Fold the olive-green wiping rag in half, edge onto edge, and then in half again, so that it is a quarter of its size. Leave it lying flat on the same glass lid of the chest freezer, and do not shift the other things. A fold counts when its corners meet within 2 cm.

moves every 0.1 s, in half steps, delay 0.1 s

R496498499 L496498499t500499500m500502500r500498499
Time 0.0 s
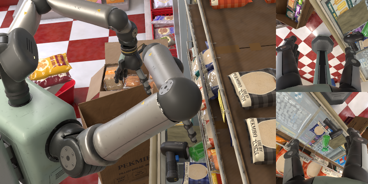C538 R502752524500600500429500570126t500425645i523574647m500574647r477574647e504664451 L467761600500600500572500430126t500576645i523426647m500426647r477426647e394671611

Lt500503497m500503500r500486493
Lt500490503m500517505r500484492
Lt500482506m500517504r500485491
Lt500479507m500517504r500485490
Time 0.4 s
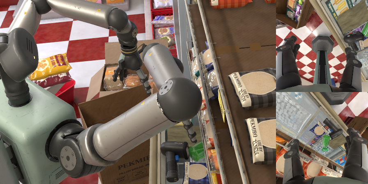C538 R502752524500600500429500570126t500425645i523574647m500574647r477574647e504664451 L467761600500600500572500430126t500575644i523426647m500430647r477416642e394671611

Lt500483505m500517503r500486490
Lt500489502m500517502r500490493
Lt500493501m500514501r500493494
Lt500494500
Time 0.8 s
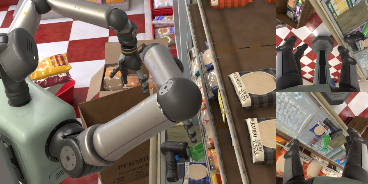C538 R502752524500600500429500570126t500425645i523574647m500574647r477574647e504664451 L467761600500600500572500430086t500556651i523426647m500452652r477400631e394671611

Lt500494500m500506499
Lt500494500m500505499
Lt500494499m500505498
Lt500493499m500505498
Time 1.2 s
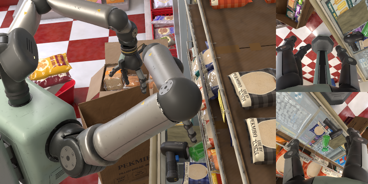C538 R502752524500600500429500570126t500425645i523574647m500574647r477574647e504664451 L467761600500600500572500430068t500549651i523426647m500463652r477397628e394671611

Lt500493498m500504498
Lt500492498m500505498
Lt500491498m500505498
L494498501t500491497m500505498
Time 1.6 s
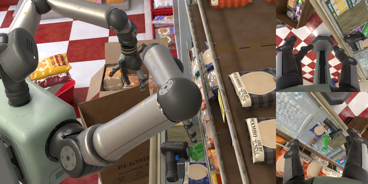C538 R502752524500600500429500570126t500425645i523574647m500574647r477574647e504664451 L467761600500600500572500430054t500540649i523426647m500469649r477397628e394671611

Lt500491497m500505498
Lt500491496
Lm500502499
hold
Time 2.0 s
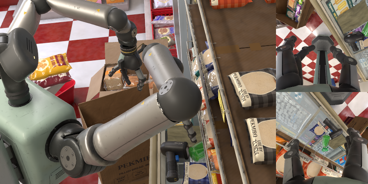C538 R502752524500600500429500570126t500425645i523574647m500574647r477574647e504664451 L466761600500600500572500430039t500530646i523426647m500474647r477397628e394671611

L500496498500502498500
L510488494505512489500
L518480492506520481500
L523476491507524479500
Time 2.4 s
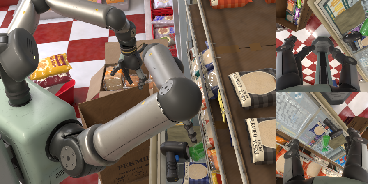C538 R502753524500600500429500570126t500425645i523574647m500574647r477574647e504664451 L469760600506600502567498426036t500527645i523426647m500474647r477397628e393671611

L523474491507526477500
L524474491507526477500
L524476491507524477500
L524476491507524477500
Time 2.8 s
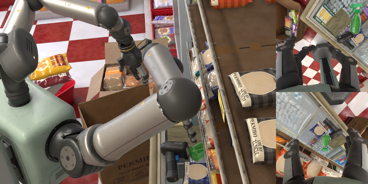C538 R502752524500600500429500570126t500425645i523574647m500574647r477574647e504664451 L475754598523597505551493414036t500527645i523426647m500474647r477397628e388668612

L523476491507526477500
L523476491508526475500
L524476491508524475500
L524476491507524477500
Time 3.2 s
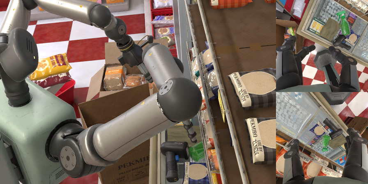C538 R502752524500600500429500570126t500425645i523574647m500574647r477574647e504664451 L481749596540591505532491406036t500527645i523426647m500474647r477397628e383668615

L524478491509526477500
L524478493507526477500
L524476491507526477500
L524476491507526477500
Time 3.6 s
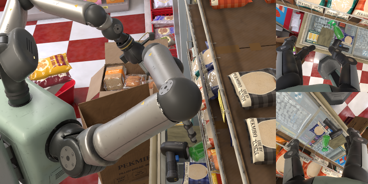C538 R502752524500600500429500570126t500425645i523574647m500574647r477574647e504664451 L488744594556583501512493401036t500527645i523426647m500474647r477397628e378670617

L524476491507524477500
L524476493507524477500
R498498500 L520480492507522479500e487512512
L511488496503512486500
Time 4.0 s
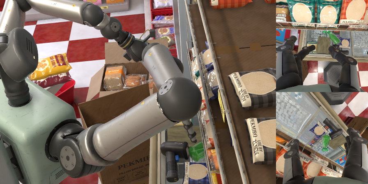C538 R502752524500600500429500570126t500425645i523574647m500574647r477574647e504664451 L494739592568573494493499400036t500527645i523426647m500474647r477397628e375673621

L500494498501504496500
hold
hold
hold
hold
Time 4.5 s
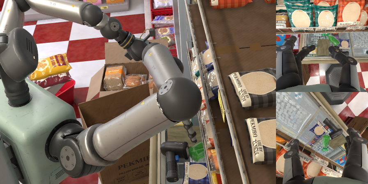C538 R502752524500600500429500570126t500425645i523574647m500574647r477574647e504664451 L495738592570571493489500401036t500527645i523426647m500474647r477397628e374673621

L498500500
L498504500
Re495506503 L498510498e502516502
Re494512501 L497516497e500524500
R498496500e492516500 L496520499e500526500
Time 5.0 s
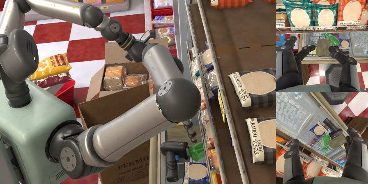C538 R502752524500600500429500570126t500425645i523574647m500574647r477574647e504664451 L495740592570571493489500401036t500527645i523426647m500474647r477397628e374674621

Re492516500 L498522500e500528500
Re489518502 L498528500e502532500
Re487520501 L498532500e502536500
Re485522501 L496536499e500540500
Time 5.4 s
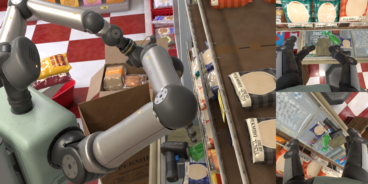C538 R502752524500600500429500570126t500425645i523574647m500574647r477574647e502668450 L495746592570571493490500401036t500527645i523426647m500474647r477397628e374680621

Re485524503 L496540499e500544500
Re485524505 L498540500e502544500
R498498500e483524504 L498542500e502544500
Re482524506 L498540500e502544500
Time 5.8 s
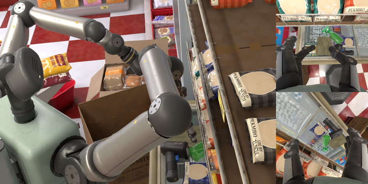C538 R502752524500600500429500570126t500425645i523574647m500574647r477574647e498673449 L495754592570571493490500401036t500527645i523426647m500474647r477397628e374689621

Re482524506 L496540499e500544500
R498498500e482524508 L496538499e500544500
Re482522508 L498536500e500542500
R498500500e484520509 L498534500e502538500
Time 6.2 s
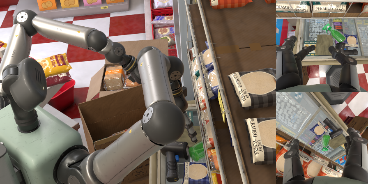C538 R502752524500600500429500570126t500425645i523574647m500574647r477574647e494679449 L495765592570571493490500401036t500527645i523426647m500474647r477397628e374698621

Re486518509 L498530500e502534500
Re488516510 L498528500e502530500
R498500498e488512510 L498522498e502526500
Re490508508 L498516498e502520500
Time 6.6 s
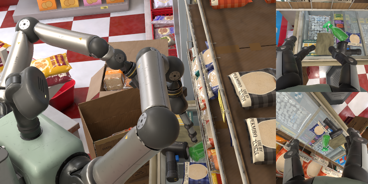C538 R502752524500600500429500570126t500425645i523574647m500574647r477574647e491683450 L495771592570571493490500401036t500527645i523426647m500474647r477397628e374706621

L496512499e502514500
L496506499
hold
hold
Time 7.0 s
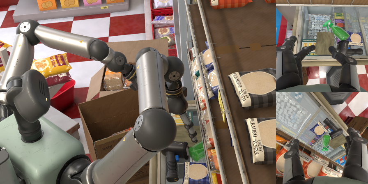C538 R502752524500600500429500570126t500425645i523574647m500574647r477574647e489685450 L495773592570571493490500401036t500527645i523426647m500474647r477397628e374708621

R496504499 L498504500
R496514499e499512506 L498514500e502518500
R498528500e496528507 L498528500e500534500
R498542500e501542506 L498542500e500546500
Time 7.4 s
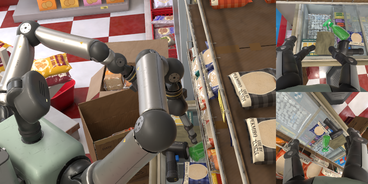C538 R502754524500600500429500570126t500425645i523574647m500574647r477574647e489686450 L495775592570571493490500401036t500527645i523426647m500474647r477397628e374710621

R498550500e505546503 L498548500e502548502
R498548500e505544503 L498548500e503548503
R498544500e505542505 L498544500e502544502
R496538499e503540505 L498538500e502540500
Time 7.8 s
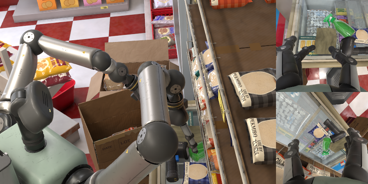C538 R502765524500600500429500570126t500425645i523574647m500574647r477574647e489695450 L495787592570571493489500401036t500527645i523426647m500474647r477397628e374720622

R497536497e501540504 L498536500e500540500
R498538498e501540504 L498538500e502542500
R498540500e501540506 L498538500e502542500
R498532500e496536507 L498530500e498538498
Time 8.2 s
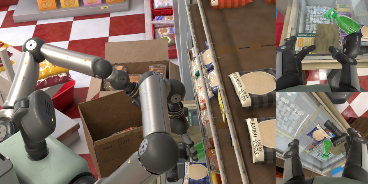C538 R502774524500600500429500570126t500425645i523574647m500574647r477574647e490704450 L495796592570571493490500401036t500527645i523426647m500474647r477397628e374728622

R498514500e494524509 L498514500e498526498
Le500512500
hold
hold
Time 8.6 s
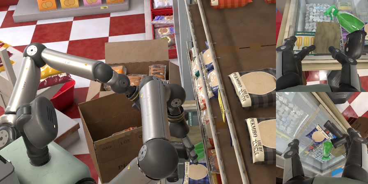C538 R502777524500600500429500570126t500425645i523574647m500574647r477574647e488710450 L495798592570571493490500401036t500527645i523426647m500474647r477397628e374734621

hold
L517512489501498504500
L535524479500494510500
L549532474501490515500
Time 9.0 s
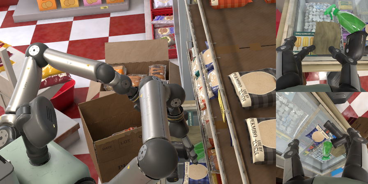C538 R502777524500600500429500570126t500425645i523574647m500574647r477574647e489710450 L496800592569572493490500400036t500527645i523426647m500474647r477397628e376734621

L555536471502490517500
L558538470502490519500
L557536472502488519500
L562526479502492519500
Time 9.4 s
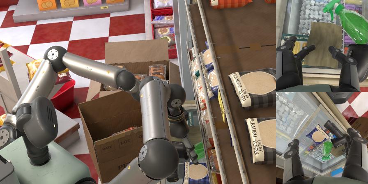C538 R502777524500600500429500570126t500425645i523574647m500574647r477574647e489710450 L510809585558581499498500400036t500527645i523426647m500474647r477397628e395734611

L567518486502498519500
L559512492503500515500
L544508495502500511500
L523502497501500506500
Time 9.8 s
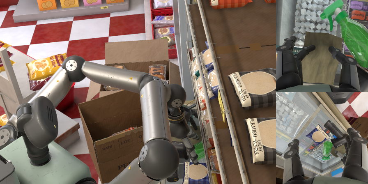C538 R502777524500600500429500570126t500425645i523574647m500574647r477574647e489710450 L523813582547588501500501400036t500527645i523426647m500474647r477397628e414737597

hold
hold
hold
hold
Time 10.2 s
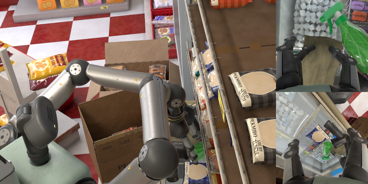C538 R502777524500600500429500570126t500425645i523574647m500574647r477574647e489710450 L525813582545589501500501400036t500527645i523426647m500474647r477397628e418738592

hold
L511502496
L524508495
L526516495
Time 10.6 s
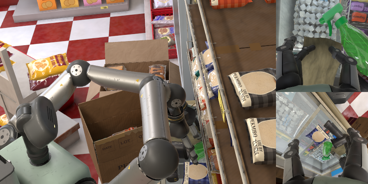C538 R502777524500600500429500570126t500425645i523574647m500574647r477574647e489710450 L527814582545589501500501400036t500527645i523426647m500474647r477397628e418738592

L517518496
L509518498
L500520500
L498520500t500501501
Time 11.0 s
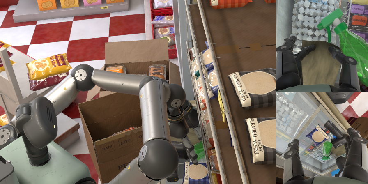C538 R502777524500600500429500570126t500425645i523574647m500574647r477574647e489709450 L531816581546589501500501400034t500527644i523426647m500475646r477397628e422741588

Lt500502502
Lt500503502
Lt500502502
L498518500t500502502
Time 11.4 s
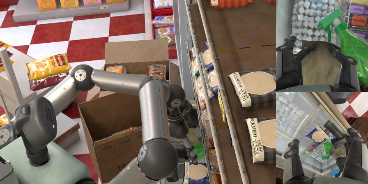C538 R502777524500600500429500570126t500425645i523574647m500574647r477574647e489710450 L531816581546589501500500400034t500527644i523426647m500475646r477397628e422742589

L498512500t500503502
L498506500
Lt500504502
hold
Lt500503500
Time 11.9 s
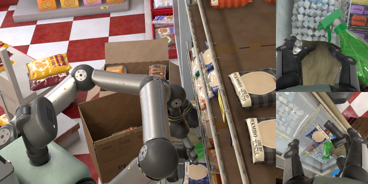C538 R502778524500600500429500570126t500425645i523574647m500574647r477574647e489710450 L531816581546589500500500400035t500527645i523426647m500475646r477397628e422742588

hold
Lt500492499m500503501
Lt500491499m500507498
hold
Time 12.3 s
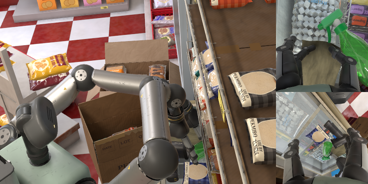C538 R502777524500600500429500570126t500425645i523574647m500574647r477574647e489710450 L531816581546589501500500400033t500526645i523426647m500476647r477397628e422742588

Lt500491499m500507498
Lt500491499m500506499
Lt500492499
Lt500492498m500505499
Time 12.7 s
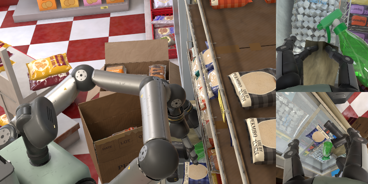C538 R502777524500600500429500570126t500425645i523574647m500574647r477574647e489710450 L531816581546589501500500400017t500517644i523426647m500483644r477397628e422742588

L496504501t500492498m500505499
Lt500492498m500505499
Lt500492499m500505499
Lt500492498
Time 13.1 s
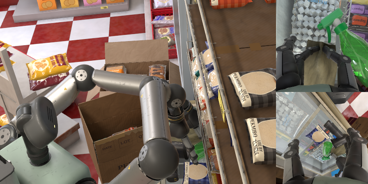C538 R502777524500600500429500570126t500425645i523574647m500574647r477574647e489710450 L531816581546589501500501400004t500509642i523426647m500487644r477397628e422742588

Lt500492498m500505499
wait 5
L496502501500500498500
L489490502500500490500
L481478504498500479500
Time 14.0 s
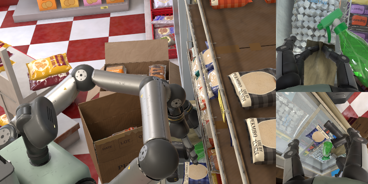C538 R502777524500600500429500570126t500425645i523574647m500574647r477574647e489710450 L531816581546589501500501400004t500507643i523426647m500486645r477397628e422741589

L470464506496500471500
L464458504496500464500
L463466502496500462500
L465480501496500464500
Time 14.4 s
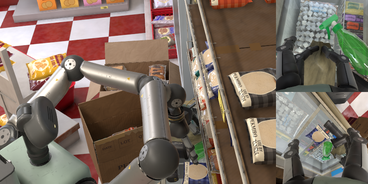C538 R502777524500600500429500570126t500425645i523574647m500574647r477574647e489710450 L526809582563578500501499400004t500507643i523426647m500486645r477397628e409738603

L465486501494500462500
L463486502494500462500
L458488505496502462500e439530554
L458492503496502462500
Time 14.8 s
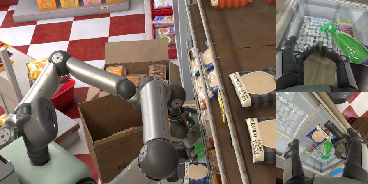C538 R502777524500600500429500570126t500425645i523574647m500574647r477574647e489710450 L519805582582557498500496400004t500507643i523426647m500485645r477397628e395742617

L456498503494500464500
L456502503494500464500
L456504505496502462500
L456506505496500462500
